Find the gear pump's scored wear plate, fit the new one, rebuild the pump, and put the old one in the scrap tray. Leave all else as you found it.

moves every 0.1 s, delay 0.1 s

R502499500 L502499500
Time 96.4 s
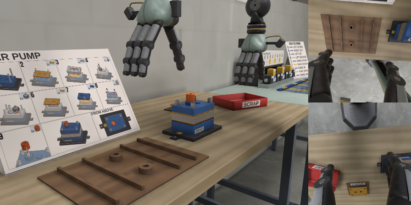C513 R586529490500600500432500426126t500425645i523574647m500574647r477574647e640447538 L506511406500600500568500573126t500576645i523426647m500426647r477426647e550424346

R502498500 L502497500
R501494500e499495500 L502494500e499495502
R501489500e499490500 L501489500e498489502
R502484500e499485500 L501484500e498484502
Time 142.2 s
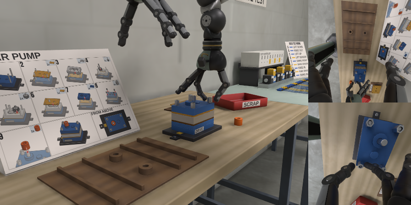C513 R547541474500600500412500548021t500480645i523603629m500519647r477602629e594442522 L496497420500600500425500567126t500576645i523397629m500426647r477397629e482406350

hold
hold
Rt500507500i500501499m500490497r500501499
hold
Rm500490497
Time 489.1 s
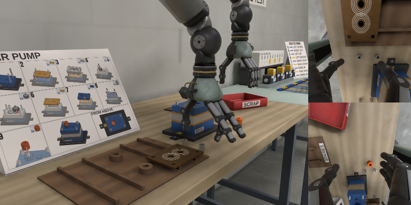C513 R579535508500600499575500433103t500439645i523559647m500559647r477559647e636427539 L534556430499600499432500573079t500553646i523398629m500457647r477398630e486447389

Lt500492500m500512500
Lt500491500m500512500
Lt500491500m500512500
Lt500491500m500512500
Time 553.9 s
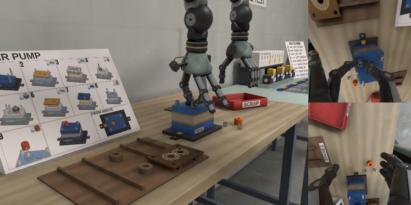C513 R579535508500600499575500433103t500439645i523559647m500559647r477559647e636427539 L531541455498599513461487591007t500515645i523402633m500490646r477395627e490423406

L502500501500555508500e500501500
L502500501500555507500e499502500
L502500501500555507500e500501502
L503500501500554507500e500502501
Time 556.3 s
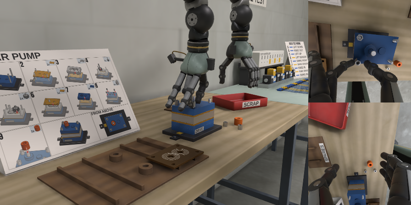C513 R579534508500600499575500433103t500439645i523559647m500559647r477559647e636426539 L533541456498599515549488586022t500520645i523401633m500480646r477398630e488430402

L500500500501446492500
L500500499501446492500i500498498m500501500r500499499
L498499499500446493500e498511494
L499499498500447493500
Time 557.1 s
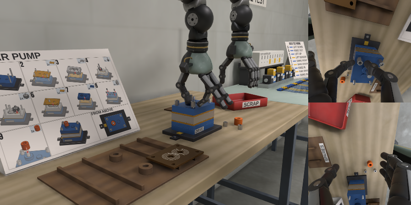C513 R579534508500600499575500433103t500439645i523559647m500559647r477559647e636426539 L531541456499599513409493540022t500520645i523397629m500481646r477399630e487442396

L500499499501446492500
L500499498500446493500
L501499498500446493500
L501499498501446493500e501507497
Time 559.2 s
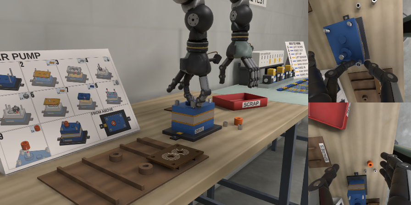C513 R579535508500600499575500433103t500439645i523559647m500559647r477559647e636426539 L532541454500599514552512416021t500520645i523398629m500481646r477399631e488451391

L501498499500496500500
L501499499
L500500498500499500500e499497501
L500499499500499500500
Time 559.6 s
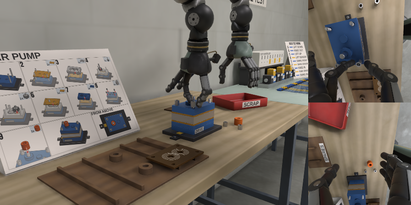C513 R579535508500600499575500433103t500439645i523559647m500559647r477559647e636426539 L532541454499599514555512418021t500520645i523398629m500481646r477399631e488451391

L500499499
hold
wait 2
Lt500493500i500499499m500509497r500497497
hold
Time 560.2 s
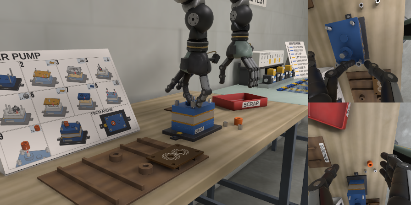C513 R579534508500600499575500433103t500439645i523559647m500559647r477559647e636426539 L532541454499599514556512418021t500520645i523398629m500482646r477399631e488450391

Lm500510496
Lm500509496r500497497
Lm500509496
Lt500497500
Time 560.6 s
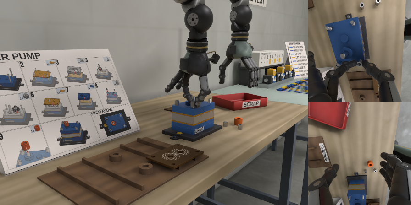C513 R579535508500600499575500433103t500439645i523559647m500559647r477559647e636426539 L532541454499599514556512418009t500513646i523397628m500486644r477399630e488450391

Lt500496500
Lt500495500
hold
Lt500495499
Lt500495498
hold
L501499499500501500500
L500499499500508501500
L500499499500519502500
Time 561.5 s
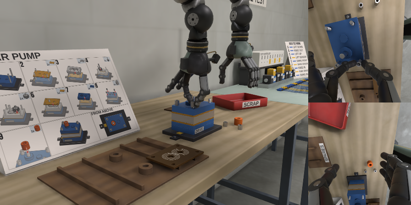C513 R579535508500600499575500433103t500439645i523559647m500559647r477559647e636426539 L532541454499599514552512415009t500512646i523397628m500486645r477399630e488450392

L499499499500534505500
L499499499500547507500
L499499499499554508500e498486506
L499499500499554507500
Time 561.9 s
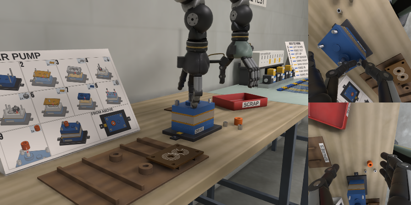C513 R579534508500600499575500433103t500439645i523559647m500559647r477559647e636426539 L531541454499599513488513402009t500513646i523397628m500486645r477398630e487446393

L500499500499553507500
L500499499500555507500t500500499r500497497e499486506
L500499499500554507500t500500498
L500499499500553508500
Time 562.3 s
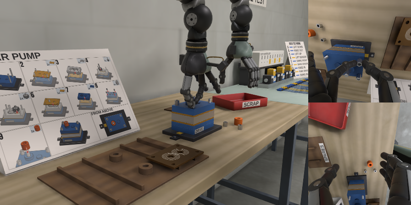C513 R579535508500600499575500433103t500439645i523559647m500559647r477559647e636426539 L531541455499599513419507442010t500514645i523397628m500487644r477398630e487441396

L500499499499555508500t500497497
L499498500499554507500t500495497e501485508
L499498500499555507500t500493498
L500498500500553507500
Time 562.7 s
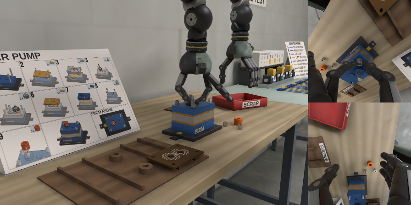C513 R579535508500600499575500433103t500439645i523559647m500559647r477559647e636426539 L531541456499599512402496522009t500514644i523397628m500487644r477398630e487435399

L501498500500554508500e503486509
L501499500500555508500
L501499500499554507500
L501499500499553507500e504484510
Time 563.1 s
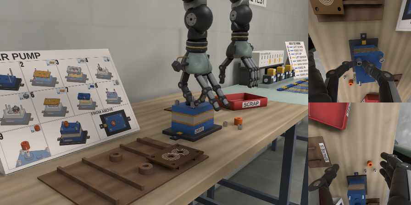C513 R579535508500600499575500433103t500439645i523559647m500559647r477559647e636426539 L531540456498599513451488586009t500514645i523397628m500487644r477398630e488429402

L501499499500554507500
L502499499500555508500
L502499499499554508500
L502499499499555507500e502495504
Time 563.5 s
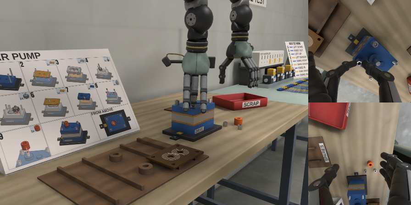C513 R579534508500600499575500433103t500439645i523559647m500559647r477559647e636426539 L532541456497599514532488594009t500513645i523397628m500487644r477398630e490422406

L502499499499554507500e500501501
L502499498500554507500e499501499
L502500498500555507500e500500501
L502500498499552507500e499504499
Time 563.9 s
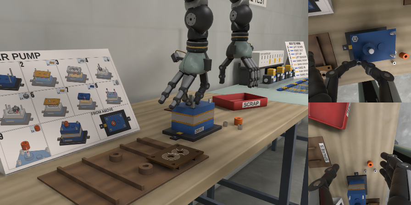C513 R579535508500600499575500433103t500439645i523559647m500559647r477559647e636426539 L532541455498599515592496540009t500513644i523397628m500486644r477398630e490422406

L502500498499540506500
L501500498500524503500
L501500498500512501500
hold
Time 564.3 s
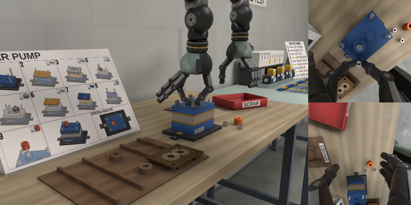C513 R579535508500600499575500433103t500439645i523559647m500559647r477559647e636426539 L533541455499599514600501499009t500512644i523397628m500486644r477398630e490422406

hold
Lt500501501m500507498
Lt500500501m500502499r500499499
L501499499500499500500t500500499m500499500r500499500
L501499499500498500500t500500499
L500499499500494500500t500501499
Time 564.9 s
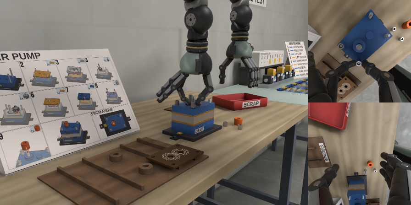C513 R579535508500600499575500433103t500439645i523559647m500559647r477559647e636426539 L533541455499599514600501500012t500513644i523397628m500484645r477399630e490422407

L500500499501487499500m500499500r500499500
L500500499501470496500t500502500
L500500499501453493500m500499500
L500499499501445492500
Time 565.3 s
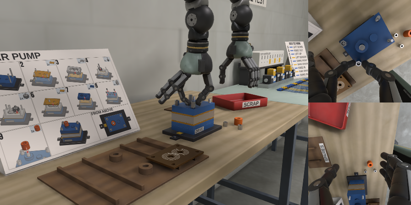C513 R580535508500600499575500433103t500439645i523559647m500559647r477559647e636426539 L533541455498599514597498523014t500514644i523397628m500483645r477397629e489424405

L500499499501445492500
L500499499501445493500
L500499499501444493500t500503500m500499500e499513495
L500499499501445493500t500505501m500499501
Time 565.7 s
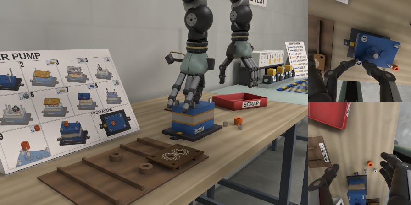C513 R579534508500600499575500433103t500439645i523559647m500559647r477559647e636426539 L532541456498599514547488588015t500515644i523397628m500482645r477399631e487432401

L500499499501445492500i500501501r500498498
L499499499501446492500
L499500499501445493500t500502500m500500501e500512495
L499499499500445493500
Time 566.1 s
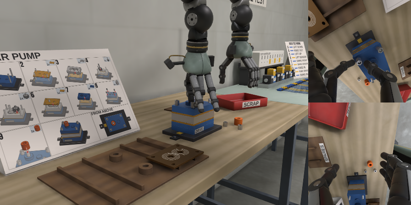C513 R579534508500600499575500433103t500439645i523559647m500559647r477559647e636426539 L531541456498599513454487588021t500519645i523397629m500481646r477400631e487439397

L500499499500445492500r500497497
L501500499501445492500
L500500499501445493500e501513495
L500500498501446493500
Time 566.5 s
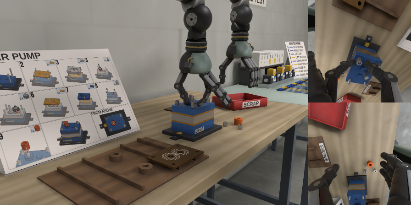C513 R579535508500600499575500433103t500439645i523559647m500559647r477559647e636426539 L531541456499599513403496524022t500520645i523397629m500481647r477400631e487445394

L501500497501445493500
L501499498501445493500e500504498
L501498499501444492500e500496502
L501495499501445492500e499497500
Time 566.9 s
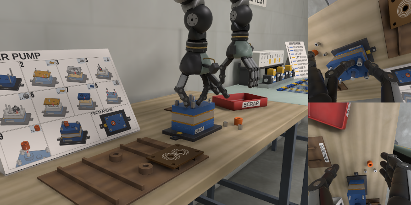C513 R579535508500600499575500433103t500439645i523559647m500559647r477559647e636426539 L530541455499599513412505452022t500520645i523397629m500481647r477400631e487448393

L501494498501444492500e499494501
L501496498501445493500e500498501
L501498499501445492500e500499500
L501502499501444492500e500499501
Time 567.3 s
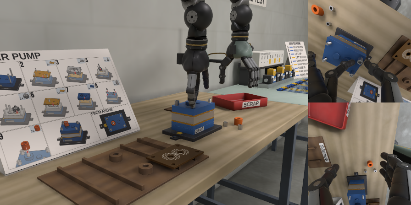C513 R579534508500600499575500433103t500439645i523559647m500559647r477559647e636426539 L531539454499599514489513402022t500520645i523397629m500481647r477400631e487446393

L501503499501448493500
L501503498500462495500
L501502498500479497500
L501501499501492499500
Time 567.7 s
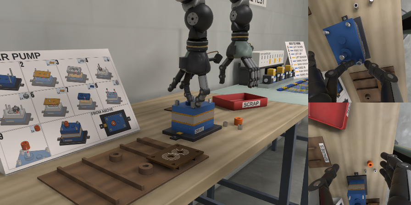C513 R579535508500600499575500433103t500439645i523559647m500559647r477559647e636426539 L532541454499599514553512416022t500520645i523397629m500481647r477400631e487448392

hold
L501499499500500500500
hold
L500499499
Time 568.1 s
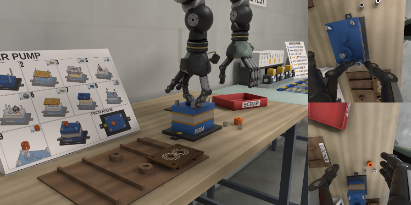C513 R579535508500600499575500433103t500439645i523559647m500559647r477559647e636426539 L532541454499599514556512418022t500520645i523397629m500481647r477400631e487449392

hold
hold
Lt500493500i500499499m500510497
hold
Lm500510496
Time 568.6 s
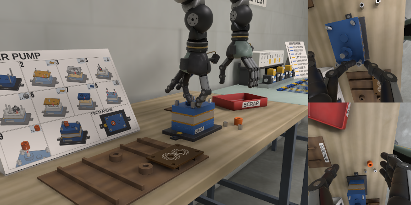C513 R579535508500600499575500433103t500439645i523559647m500559647r477559647e636426539 L532541454499599514556512418013t500516645i523397628m500486645r477400631e487449392

Lm500509496
Lt500497500m500509496
Lt500496500
Lt500495500
Lt500494499
Lt500493499
Lt500493498
Lt500494497
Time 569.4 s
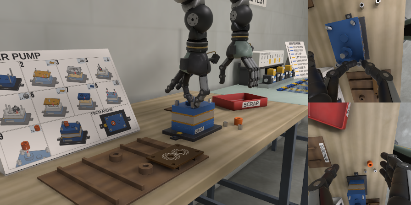C513 R579535508500600499575500433103t500439645i523559647m500559647r477559647e636426539 L532541454499599514556512418009t500512646i523397628m500486645r477400631e487449392

hold
L500499499500501500500
L500499498500509501500
L499499498500519502500
L499499498500534505500e497489502
